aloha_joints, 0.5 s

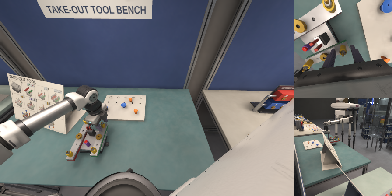R joints -62 100 94 121 84 82 74, 652 9 97, 0 0 -100, 73 -69 0, 47. Torso joints 683. Base. Camera 241 -40 628, 62 -35 -70, -49 -87 0
[-1.077, 1.741, 1.646, 2.120, 1.461, 1.423, 1.298, 0.43, 0.683, 0.000, 0.000, 0.000]

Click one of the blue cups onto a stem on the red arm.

[-1.076, 1.778, 1.581, 2.100, 1.393, 1.462, 1.313, 0.48, 0.683, 0.000, 0.000, 0.000]
